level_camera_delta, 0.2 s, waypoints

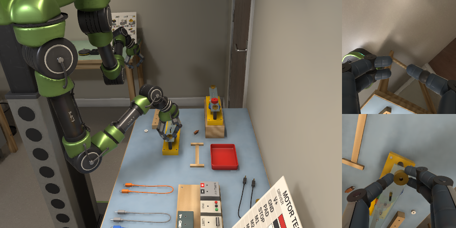R -43 754 1079, 0 100 0, -90 0 -43, 18, tips 0 -16 146, 12 18 146, -12 19 147. L -267 710 1789, 0 100 0, 89 0 46, 22, tips 0 20 130, 12 -19 130, -12 -19 131. Base. Camera 851, -3 51 86, 100 5 0

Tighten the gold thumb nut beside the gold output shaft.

R500500500500504500485t500507498i500496499m500495498 L500500500500500500501t500500500i500500500m500500500 B500500500
